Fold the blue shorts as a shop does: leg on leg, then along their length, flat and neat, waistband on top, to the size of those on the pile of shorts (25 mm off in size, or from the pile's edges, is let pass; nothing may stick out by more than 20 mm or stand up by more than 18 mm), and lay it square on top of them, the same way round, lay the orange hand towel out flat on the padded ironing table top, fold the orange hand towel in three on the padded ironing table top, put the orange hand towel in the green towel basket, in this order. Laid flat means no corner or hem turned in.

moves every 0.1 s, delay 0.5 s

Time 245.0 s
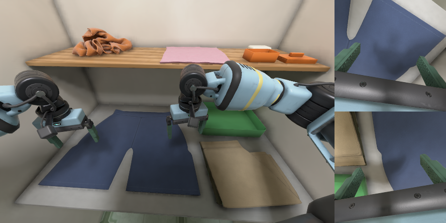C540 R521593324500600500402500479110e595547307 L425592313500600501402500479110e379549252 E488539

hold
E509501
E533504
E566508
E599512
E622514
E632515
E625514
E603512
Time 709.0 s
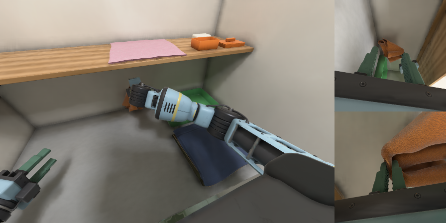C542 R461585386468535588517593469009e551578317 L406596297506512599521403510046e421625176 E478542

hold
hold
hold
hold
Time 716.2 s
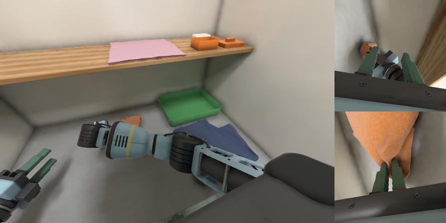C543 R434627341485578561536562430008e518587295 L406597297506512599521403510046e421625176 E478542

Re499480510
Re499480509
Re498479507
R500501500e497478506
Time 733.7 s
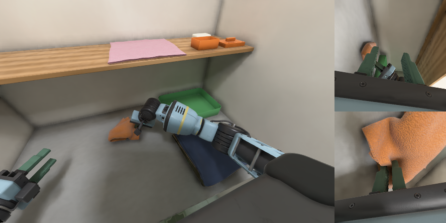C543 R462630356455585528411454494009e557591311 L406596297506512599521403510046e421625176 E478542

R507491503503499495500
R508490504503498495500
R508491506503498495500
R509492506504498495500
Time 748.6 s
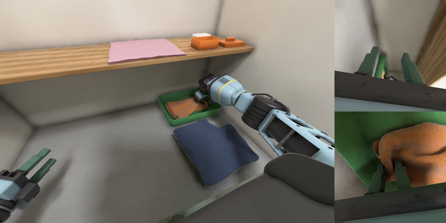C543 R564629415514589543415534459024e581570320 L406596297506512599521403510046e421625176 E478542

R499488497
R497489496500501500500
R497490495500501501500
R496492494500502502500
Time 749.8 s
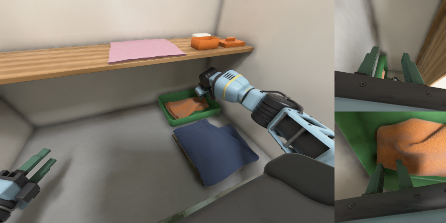C543 R561619410512590542413530461024e590566318 L406596297506512599521403510046e421625176 E478542

R496498492499501502500
R498499495
hold
hold
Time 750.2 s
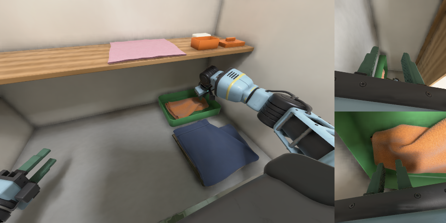C543 R559617406510591541410526464021e594566317 L406596297506512599521403510046e421625176 E478542

R500502499499501500497
R500505498498501499500
R500507498497501498500
R501507497496501498500
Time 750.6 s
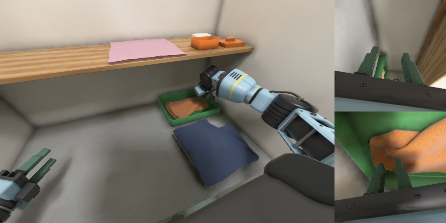C543 R558616403509591540409524465021e595566317 L406596297506512599521403510046e421625176 E478542

R501508497496501498494
R501509496496501498491
R501509496495501498500
R501509496495501498500
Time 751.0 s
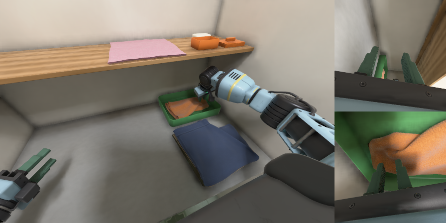C543 R558618402511592538409524466018e594567317 L406596297506512599521403510046e421625176 E478542

R501509496496501498500
R501509496496501498491
R502508497496501498500
R501507497496501498500
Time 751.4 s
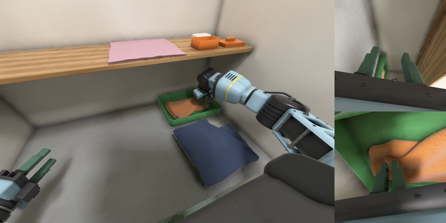C543 R558621401514594531410525465009e591567318 L406596297506512599521403510046e421625176 E478542

R500506497497501498500
R500505498497501499500
hold
hold
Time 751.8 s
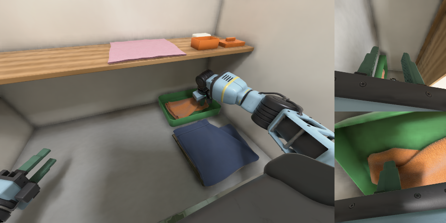C543 R559625399517595525410525465000e587568319 L406596297506512599521403510046e421625176 E478542

hold
R501501500
R502502500500500499500
R502503500
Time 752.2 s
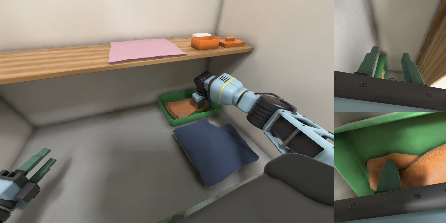C543 R559627398519596520410525465000e584569319 L406596297506512599521403510046e421625176 E478542

R500503499
R500504499
R500504500
R500503501
R500503500
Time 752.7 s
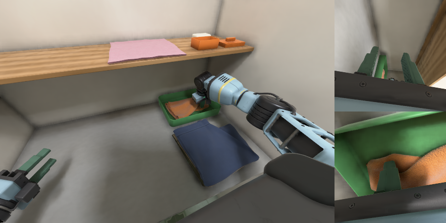C543 R559628398520596520410526465000e584569319 L406596297506512599521403510046e421625176 E478542

R500504500
R500504500
R500504500
R500504500
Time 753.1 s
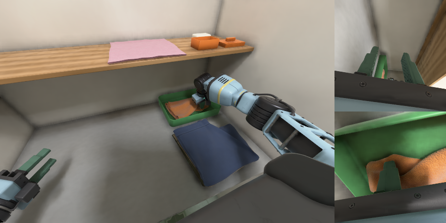C543 R559630398520596520410526465000e584570319 L406596297506512599521403510046e421625176 E478542

R500504500
R500500500
hold
hold
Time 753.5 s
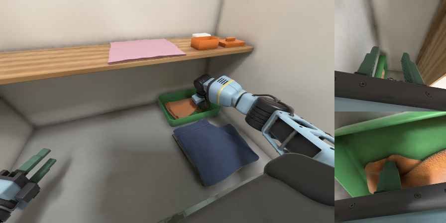C543 R559631398520596521410526465000e584570319 L406596297506512599521403510046e421625176 E478542

hold
hold
hold
hold
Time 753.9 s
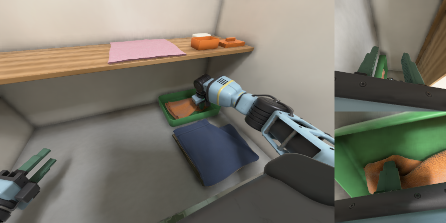C543 R559631398520596521410526465000e584570319 L406596297506512599521403510046e421625176 E478542

hold
R501501499
R502501497
R503501496
R505501494
R507501493
R508501494
R509501495
R510501496
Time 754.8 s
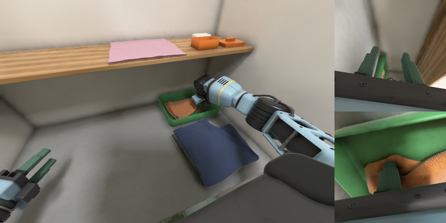C543 R560631397520596521410526465000e585571318 L406596297506512599521403510046e421625176 E478542

R511501498
R511501500
R512501501
R511501501
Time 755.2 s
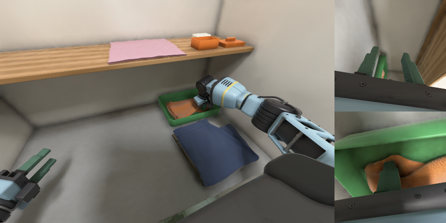C543 R563631395520596521410526465000e591571317 L406596297506512599521403510046e421625176 E478542

R510501501
R510501502
R509501503
R505501502
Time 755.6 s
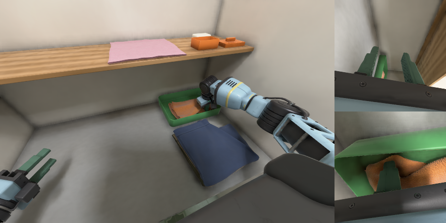C543 R567631394520596521410526465000e594571316 L406596297506512599521403510046e421625176 E478542

R502501501
hold
hold
R500499500
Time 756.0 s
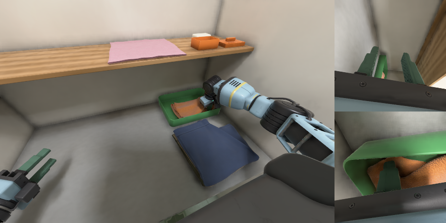C543 R572631395520596521410526465000e596571315 L406596297506512599521403510046e421625176 E478542

R500497500
R500496501
R499495500501500500510
R497496499500500501509
R496497499499500503517
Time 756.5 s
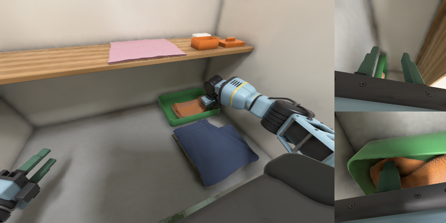C543 R572631395520596521410526465000e596571315 L406596297506512599521403510046e421625176 E478542

R493498498498500507500
R492498497497500509524
R492499497496500510500
R493499497496500510503
